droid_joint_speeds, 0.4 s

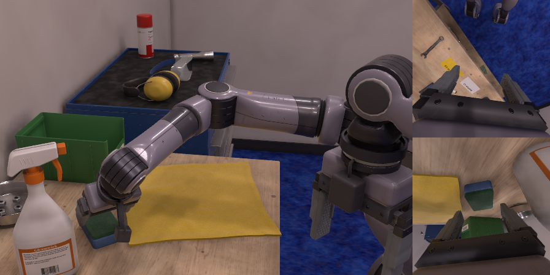R joints 97 50 -102 75 -119 104 -63, 514 -501 74, -6 -63 -77, 99 -10 0, 84. L joints 116 5 -81 74 -67 107 -105, 404 -1 255, 0 0 -100, 0 100 0, 94. Torso joints 355. Camera 828 255 629, -54 -72 -44, -80 60 1

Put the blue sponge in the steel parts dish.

[-0.17, -0.01, -0.03, -0.07, -0.04, -0.16, 0.07, 0.11, 0.00, 0.00, 0.00, 0.00, 0.00, 0.00, 0.00, 0.00, 0.000]
